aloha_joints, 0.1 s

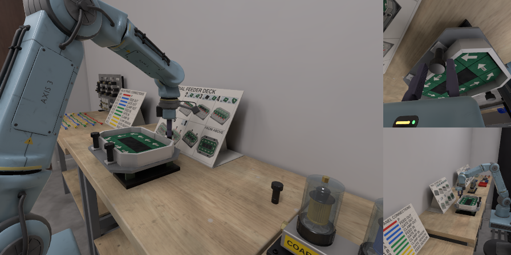R joints -30 20 -12 97 -17 76 -150, 505 171 119, -1 -1 -100, -57 -82 1, 37. Torso joints 381. Base. Camera 124 -380 315, 64 73 -26, 75 -66 2
[-0.523, 0.347, -0.206, 1.694, -0.295, 1.321, -2.615, 0.51, 0.381, 0.000, 0.000, 0.000]

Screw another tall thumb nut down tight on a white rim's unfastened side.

[-0.520, 0.349, -0.200, 1.689, -0.298, 1.323, -2.633, 0.02, 0.381, 0.000, 0.000, 0.000]
